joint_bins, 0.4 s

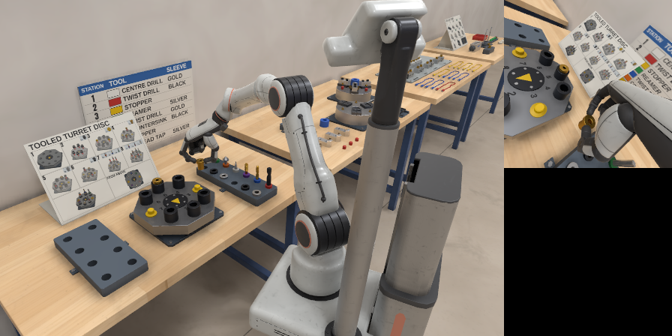R joints 38 27 88 26 57 -95, 642 -301 112, 0 -1 -100, 95 31 0, 13, tips 24 43 155, 28 92 156, 9 64 89, -14 61 79, -31 60 72. Torso joints 449. Base. Camera -131 803 855, 39 -78 -50, -89 -45 1

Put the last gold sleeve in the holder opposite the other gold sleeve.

112 80 187 138 104 145 0 128 128 128 128 128 128 128 128 128 128 128 128 128 128 128 128 128 128 128
